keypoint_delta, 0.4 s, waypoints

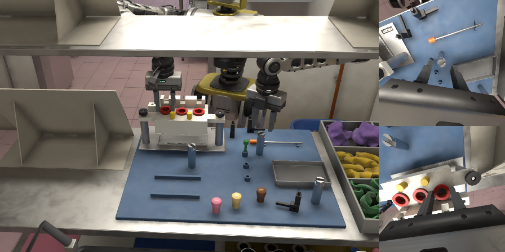R -88 607 1060, 0 100 0, -100 0 7, 39. L 221 630 983, 0 100 0, 83 0 -56, 44. Base. Camera 1637, -1 54 84, 100 2 0

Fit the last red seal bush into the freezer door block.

R500507500494501500506501500 B500500500
